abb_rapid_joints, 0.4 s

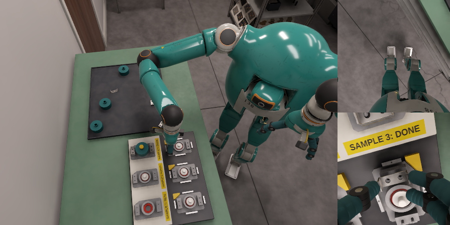R joints 64 65 -45 108 -99 99 28, 446 -261 67, 0 -1 -100, -90 -43 1, 30, tips 0 -24 146, 12 25 147, -12 22 146. L joints 108 52 -52 109 -66 110 -2, 363 85 307, 0 0 -100, 0 -100 0, 126, tips 0 75 145, 12 -74 147, -12 -74 147. Torso joints 470. Base. Camera 779 -90 916, -47 -26 -85, -49 87 1
T_ROB_R: MoveAbsJ [63.5,64.8,-44.8,108.5,-99.0,98.5,27.8], vmax, fine, tool0;
T_ROB_R: g_MoveTo 30.4;
T_ROB_R: Set_thumb [0.0,-24.4,145.6];
T_ROB_R: Set_index [11.5,24.6,146.6];
T_ROB_R: Set_middle [-11.5,21.5,145.7];
T_ROB_L: MoveAbsJ [108.4,51.7,-52.4,108.8,-66.4,109.6,-2.2], vmax, fine, tool0;
T_ROB_L: g_MoveTo 126.1;
T_ROB_L: Set_thumb [0.0,75.1,145.4];
T_ROB_L: Set_index [11.5,-74.0,146.6];
T_ROB_L: Set_middle [-11.5,-74.0,146.6];
Set_torso [469.8];
Set_base [0.0,0.0,0.0];

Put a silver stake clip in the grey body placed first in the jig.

T_ROB_R: MoveAbsJ [63.2,65.0,-44.7,109.0,-99.2,98.1,28.0], vmax, fine, tool0;
T_ROB_R: g_MoveTo 26.7;
T_ROB_R: Set_thumb [0.0,-22.5,145.2];
T_ROB_R: Set_index [11.5,22.2,145.8];
T_ROB_R: Set_middle [-11.5,21.6,145.6];
